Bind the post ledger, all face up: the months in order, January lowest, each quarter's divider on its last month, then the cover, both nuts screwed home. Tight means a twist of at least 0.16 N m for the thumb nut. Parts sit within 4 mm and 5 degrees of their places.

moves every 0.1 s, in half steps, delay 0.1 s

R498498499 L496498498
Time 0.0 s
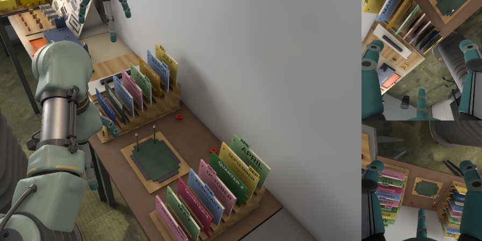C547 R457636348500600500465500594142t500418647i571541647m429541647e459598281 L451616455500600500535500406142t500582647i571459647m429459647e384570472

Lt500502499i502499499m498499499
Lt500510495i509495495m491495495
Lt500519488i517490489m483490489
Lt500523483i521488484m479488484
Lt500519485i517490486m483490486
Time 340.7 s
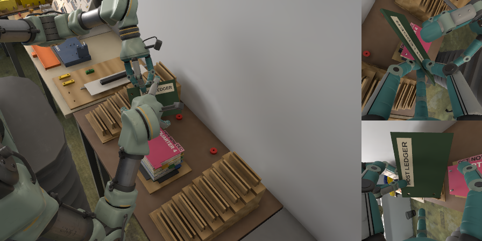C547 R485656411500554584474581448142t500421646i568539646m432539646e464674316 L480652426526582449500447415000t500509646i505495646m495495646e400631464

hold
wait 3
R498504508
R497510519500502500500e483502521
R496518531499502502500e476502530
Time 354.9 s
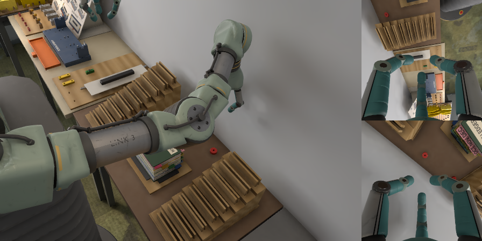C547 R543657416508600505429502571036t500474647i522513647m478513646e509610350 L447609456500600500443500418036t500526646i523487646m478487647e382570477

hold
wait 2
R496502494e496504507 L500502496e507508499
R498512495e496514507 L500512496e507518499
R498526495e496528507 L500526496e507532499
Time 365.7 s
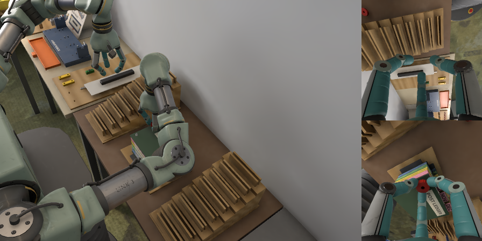C547 R488690423497600498593502462020t500484646i517510646m485510646e503655359 L447659456500600500443500418036t500526646i523487646m478487647e383619477

R499500497500596500500e510484494
R501500498500636500500m514491492
R501500498500658500500
R501500498501666498500
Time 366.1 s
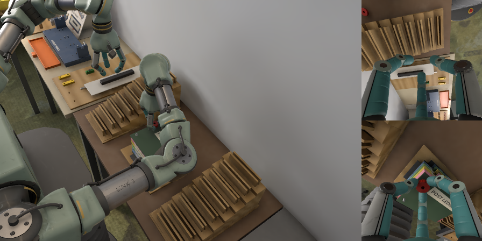C547 R488690423497600500566502425020t500484646i518509646m486511645e505653358 L447659456500600500443500418036t500526646i523487646m478487647e383620477

R501500498501668498500t501513494i482492491m513489493e515458487
R502500496501668498500
R502500496502668501500
R502500496502668501500
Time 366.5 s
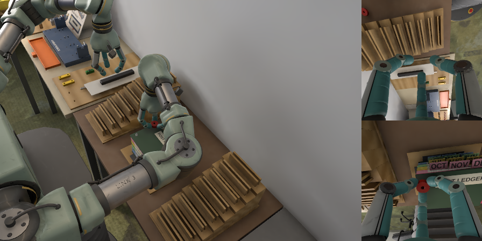C547 R488690423499600502497502400020t500484646i518509646m486510645e508645356 L447659456500600500443500418036t500526646i523487646m478487647e383620477

R502500496502668501500
R503500495500668500500
R503500495500668500500
R501500494500668500500
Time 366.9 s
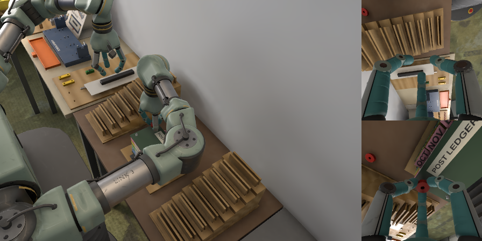C547 R488690423501600503415502447020t500484646i517509646m485510646e509637354 L447659456500600500443500418036t500526646i523487646m478487647e383620477

R501500494500668500500
R501500494500668500500
R498500495500668500500
R498500495500666500500
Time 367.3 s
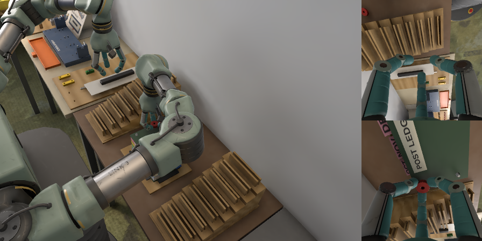C547 R488690423503600502402502521020t500484646i517510646m485510646e508626354 L447659456500600500443500418036t500526646i523487646m478487647e383620477

R498500495500666500500
R498500495500666500500
R498500495500668500500
R498500495500668500500
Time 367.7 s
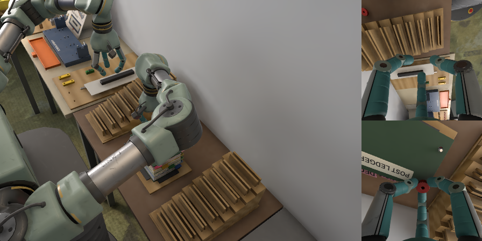C547 R488690422503600499463502593020t500484646i517510646m485509646e505617356 L447659456500600500443500418036t500526646i523487646m478487647e383620477

R497500496500668500500
R497500496500668500500
R497500496500668500500
R497500496500666500500
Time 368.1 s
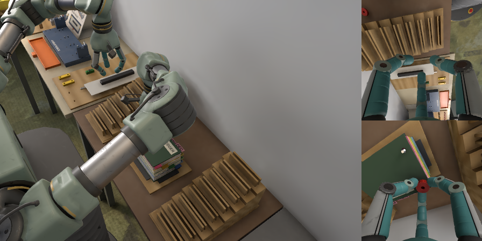C547 R488690422501600497547502588020t500484646i517510646m485510646e500609358 L447659456500600500443500418036t500526646i523487646m478487647e383620477

R497500496500662500500e477474511
R496500498500660500500e487490507
R498500499500660500500e496500503
R498502499500662500500
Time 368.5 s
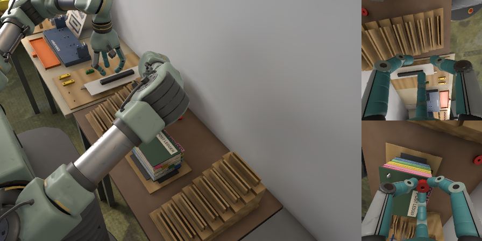C547 R488690422499600497597502523020t500484646i517510646m485510646e496603359 L447659456500600500443500418036t500526646i523487646m478487647e383619477

R498502499500662500500
R499500497500626500500
R499500497500580500500
Rt501513495i483490491m513490493
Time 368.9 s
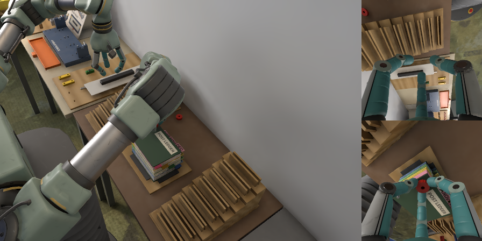C547 R488690423497600499585502448020t500484646i517510646m485509646e493599360 L447659456500600500443500418036t500526646i523487646m478487647e383620477

Rt501513494
hold
hold
R497502496500496500500t501511495i486491492m512492494e505512503
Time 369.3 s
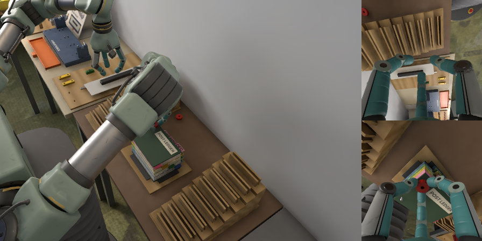C547 R488690423497600500579502439020t500484647i517510646m484509646e492598360 L447659456500600500443500418036t500526646i523487646m478487647e383620477

R497502496500494500500t500505498i494496497m505497498e511518501
R497502496500492500500t500499500i501500500m499500500e516522499
R497502496500484500500t500498500i501501500m498501500e521528497
R498500495501448498500t500497500i502501500m498501500e538548492
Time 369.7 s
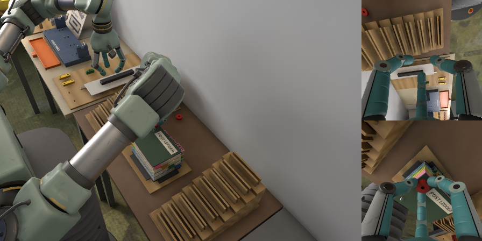C547 R488690423497600500581502441023t500482647i518510646m483510646e493599359 L447659456500600500443500418036t500526646i523487646m478487647e383620477

R500498496501406498500t500496500i503502500m497502500
R500496496501368498500t500494500i504502500m496502500
R503496495504346497500i504502500m497502500
R502496496503336499500i501500500
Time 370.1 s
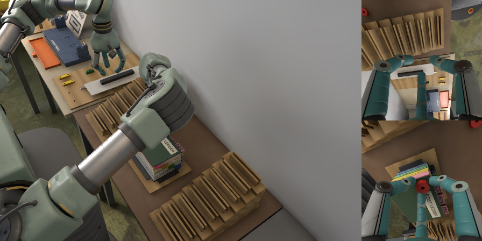C547 R488690422498600499599502483031t500477647i521513646m480511646e499606358 L447659456500600500443500418036t500526646i523487646m478487647e383620477

R502496496503332499500i499499500
R503496499503332499500
R503496499503332499500
R501496498503332499500
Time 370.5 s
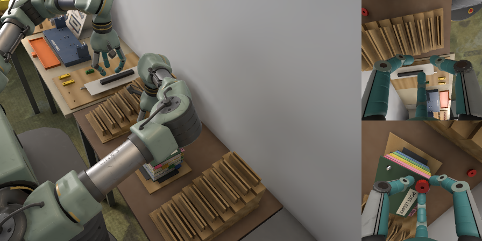C547 R488690422500600499576501565033t500475647i521512646m479512646e504615356 L447659456500600500443500418036t500526646i523487646m478487647e383620477

R499496497502332501500
R499498497502330501500
R499498497500330500500
R501498498500330500500
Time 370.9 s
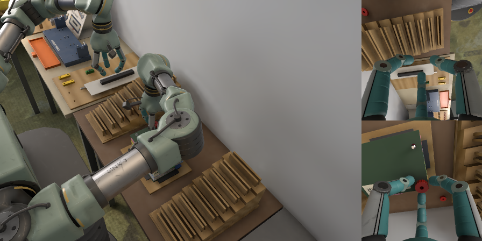C547 R488690422500600500499500600033t500475647i521512646m479512646e507624355 L447659456500600500443500418036t500526646i523487646m478487647e383620477

R499498497500332500500
R499498497500336500500
R499498497500340500500
R499498497500340500500
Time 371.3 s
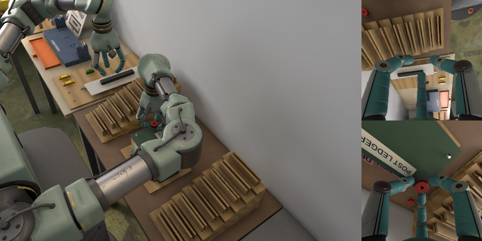C547 R488690423500600500422500563033t500475647i521512646m479512646e508633355 L447659456500600500443500418036t500526646i523487646m478487647e383620477

R499498497500336500500
R499498497500334500500
R500498496500332500500
R499498497502332501500
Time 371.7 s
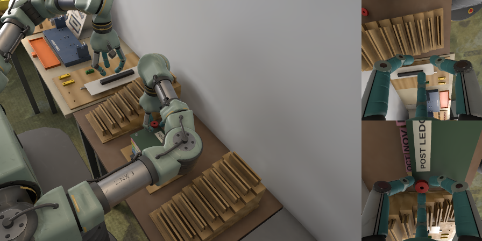C547 R488690423500600499400500494033t500475647i521512646m479512646e508641356 L447659456500600500443500418036t500526646i523487646m478487647e383620477

R499498497502330501500e483564512
R499496497502330501500
R499498497501330498500
R500498496501332498500e477556515
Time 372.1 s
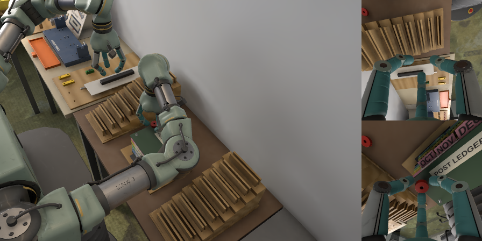C547 R488690423499600500451499413033t500475647i521512646m479512646e506649357 L447659456500600500443500418036t500526646i523487646m478487647e383619477

R499498497501334498500e480542513
R499498497500336500500e484532510
R501496498500338500500
R499496497500338500500
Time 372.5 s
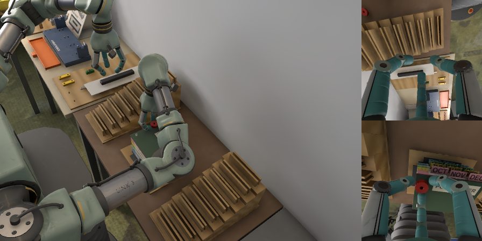C547 R488690423500600500534500406033t500475647i521512646m479512646e504656359 L447659456500600500443500418036t500526646i523487646m478487647e383620477

R499496497500336500500
R499498497500364500500
R499498497500410500500
hold
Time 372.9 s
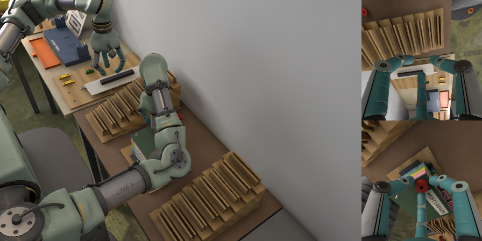C547 R488690423500600500592500460033t500475647i521512646m479512646e501659360 L447659456500600500443500418036t500526646i523487646m478487647e383620477

hold
hold
hold
Rt500502500
R499496497500502500500t500510500i493496501m507496501
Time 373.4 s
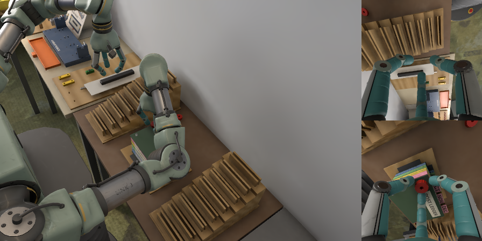C547 R488690423500600500596500471033t500475647i521512646m479512646e501660360 L447659456500600500443500418036t500526646i523487646m478487647e383620477

R499496497500504500500t500512500i490495501m510495501
R500496496500506500500t500506500i490495500m510494500e503494499
R500498496502508501500t500503499i498499499m502499499e505492498
R502498496502508501500t500508496i492495495m508495495
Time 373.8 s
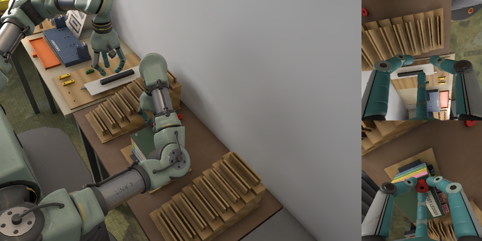C547 R488690423500600500595500469022t500482648i516509648m483510649e501660360 L447659456500600500443500418036t500526646i523487646m478487647e383620477

R500498496502516501500t500513493i486492491m514492491
R500498496500548500500t500516492i482490489m518489489e509482496
R500496496500588500500
R502496496500628500500i482492490
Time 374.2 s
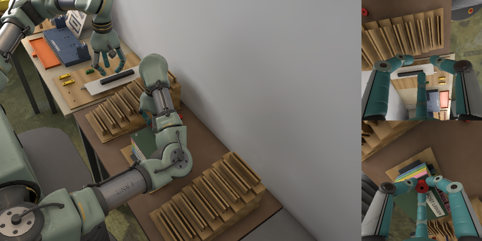C547 R488690422500600500593500462020t500483647i516508647m485510647e502658359 L447659456500600500443500418036t500526646i523487646m478487647e383620477

R502496496501652498500m516489491
R502496496501664498500i481493490
R500496496501668498500e516448490
R500496496500670500500
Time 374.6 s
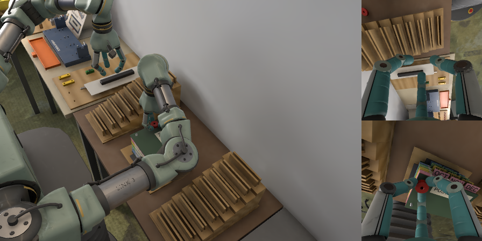C547 R488690423500600500547500412020t500483647i516508647m485509647e506651357 L447659456500600500443500418036t500526646i523487646m478487647e383619477

R500496496500670500500
R500496496500670500500
R500496496500668500500e506452496
R498496495500668500500
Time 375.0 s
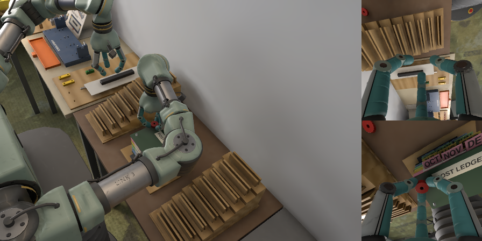C547 R488690423500600499462500408020t500483647i516508647m484509647e508642356 L447659456500600500443500418036t500526646i523487646m478487647e383619477

R497496496502668501500
R497496496500670500500
R497496496500670500500
R497496496500670500500e494450504
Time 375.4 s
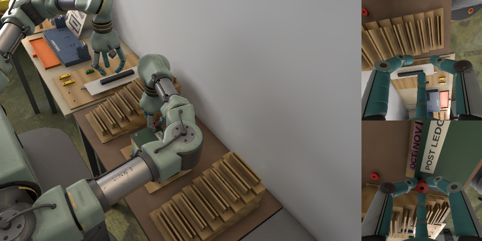C547 R488690422500600500402500481019t500483647i516508647m484509647e508634355 L447659456500600500443500418036t500526646i523487646m478487647e383620477

R497496496500670500500
R499496497500670500500
R499496497500670500500
R499496497500670500500
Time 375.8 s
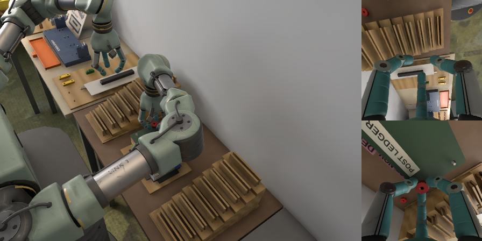C547 R488690422500600499423500564019t500483647i516508647m484509647e508626355 L447659456500600500443500418036t500526646i523487646m478487647e383619477

R499496497500670500500
R499496497500670500500
R499496497501670498500
R501496498501670498500
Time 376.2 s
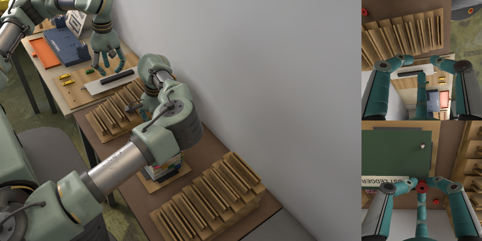C547 R488690422500600499490501599019t500483647i516508647m484509647e505617356 L447659456500600500443500418036t500526646i523487646m478487647e382619477

R501496498501670498500e464444514
R501496498502670501500
R501496498502668501500
R501496498500666500500e453446519
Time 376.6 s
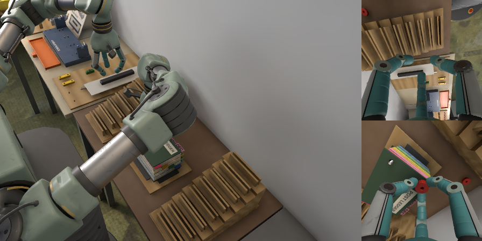C547 R488690422500600500578500563019t500483647i516508647m484509647e500607357 L447659456500600500443500418036t500526646i523487646m478487647e382620477

R501496498501664498500e460458518
R502496496501664498500e465468516
R502496496501662498500
R502496496500628500500
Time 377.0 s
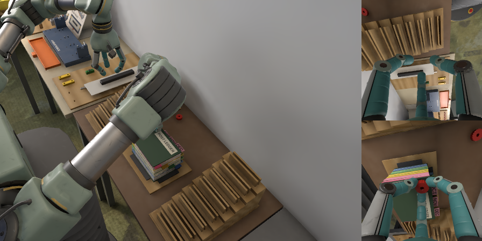C547 R488690423500600500598500482019t500483647i516508647m484509647e494600359 L447659456500600500443500418036t500526646i523487646m478487647e383619477

R502496496500582500500
hold
Ri481493490m517489490
hold
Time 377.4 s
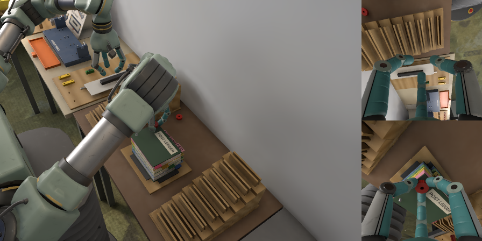C547 R488690423500600500580500440019t500483647i516508647m484509647e490596361 L447659456500600500443500418036t500526646i523487646m478487647e383620477

hold
R500496496500498500500t500513494i483494492m516491491
R500496496500496500500t500506498i492497497m507496497e512514499
R500498496500492500500t500499500i501500500m500501500e517518497
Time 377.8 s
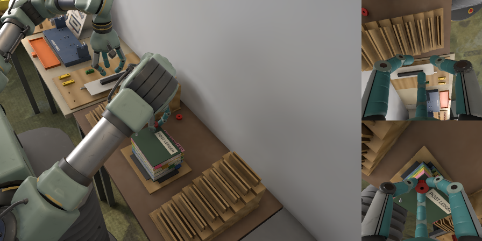C547 R488690423500600500580500440020t500483647i515509647m484509647e490596361 L447659456500600500443500418036t500526646i523487646m478487647e383620477

R500498496500486500500t500498500i501501500m499501500e525528495
R500498496500450500500t500497500i502501500m498501500e541546489
R499498497500408500500t500497499i503502499m497502499
R499498497500368500500t500494499i505503499m495503499
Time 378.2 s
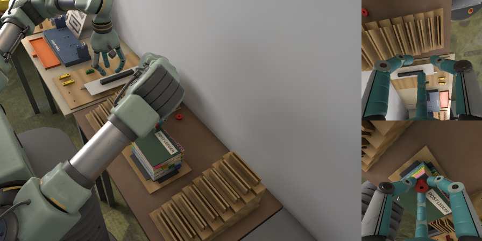C547 R488690422500600500587500450025t500480647i518510647m482510647e493599359 L447659456500600500443500418036t500526646i523487646m478487647e383620477

R499496497502346501500t500496500m497502500
R499496497502336501500t500498500i502502500
R499496497502334501500
R499498497500332500500
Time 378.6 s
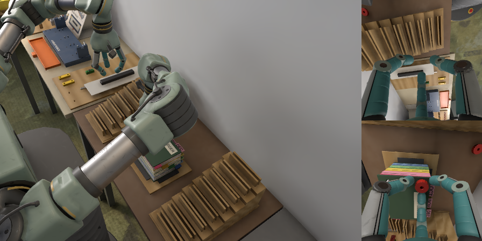C547 R488690422499600500597501526034t500475647i522512646m478512647e501608357 L447659456500600500443500418036t500526646i523487646m478487647e383620477

R499498497500332500500
R499498497500330500500
R501496498500330500500
R501498498500330500500
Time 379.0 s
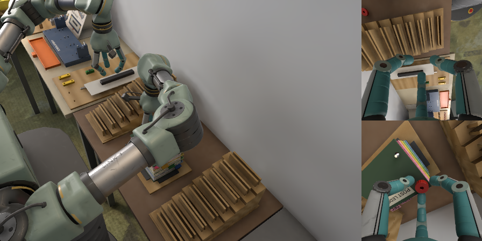C547 R488690422500600500551501586034t500475647i521513646m478512647e505618355 L447659456500600500443500418036t500526646i523487646m478487647e383620477

R499498497500330500500
R499498497500332500500
R499498497502332501500
R500496496502332501500
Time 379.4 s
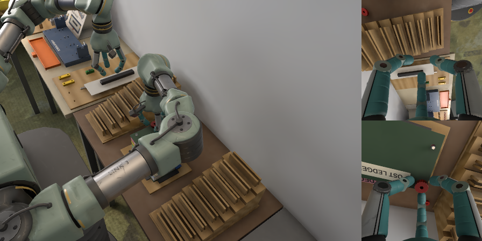C547 R488690423500600499466501594034t500475647i521513646m478512647e508627355 L447659456500600500443500418036t500526646i523487646m478487647e383620477

R500498496500332500500
R500498496500334500500
R499498497500338500500
R499498497500340500500
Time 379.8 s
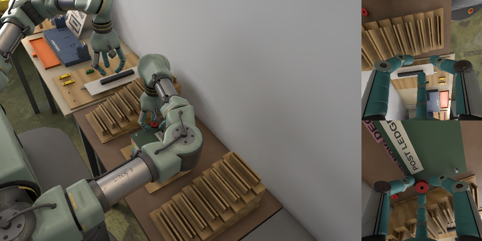C547 R488690422500600499403500524034t500475647i521513646m478512647e508635355 L447659456500600500443500418036t500526646i523487646m478487647e383620477

R499498497500338500500
R499498497503334499500
R499498497502332501500
R499498497502330501500e483562512
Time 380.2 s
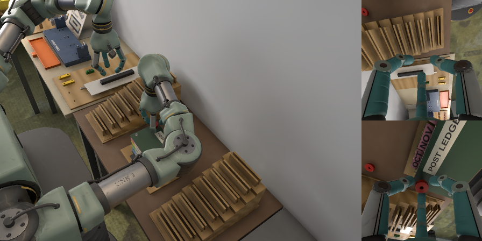C547 R488690422500600500418500443034t500475647i521513646m478512647e508643356 L447659456500600500443500418036t500526646i523487646m478487647e383620477

R499496497500330500500
R499496497501330498500
R499496497501330498500
R499498497501332498500
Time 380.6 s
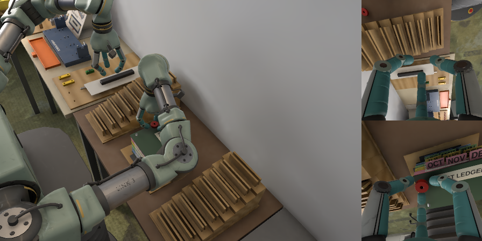C547 R488690422500600500493500400034t500475647i521513646m478512647e505652357 L447659456500600500443500418036t500526646i523487646m478487647e383619477

R499498497500334500500
R500498496500336500500
R499498497500336500500
R499498497500368500500
